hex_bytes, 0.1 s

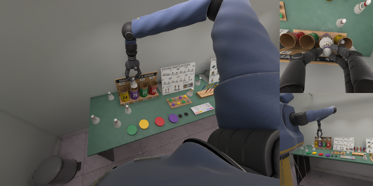R -57 519 630, 0 100 -1, -95 0 -30, 19, tips 0 -22 176, 15 21 178, -15 19 178. Base. Camera 814, 0 75 66, 100 0 0

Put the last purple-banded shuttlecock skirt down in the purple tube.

7FF7FF828800800800F80800800800800800800800800800800800800
